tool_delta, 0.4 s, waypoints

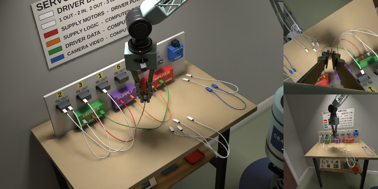R -63 1009 1212, 0 100 2, -100 0 3, 12. Base. Camera 1198, -5 64 77, 100 8 0

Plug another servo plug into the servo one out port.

R481549483500500465488 B500500500
